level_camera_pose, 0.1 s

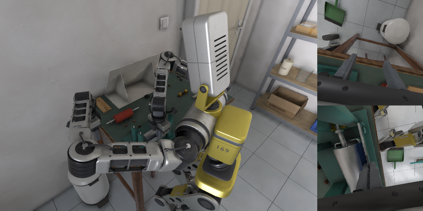R 17 714 604, 3 100 2, 67 0 -74, 3. L -291 665 567, -1 100 1, -68 -1 74, 60. Base. Camera 805, 1 65 76, 100 -2 0
R504678401503600502567500426003 L427666392499600501432499574060 B500500500

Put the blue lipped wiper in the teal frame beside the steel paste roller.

R504679401504600503567500426000
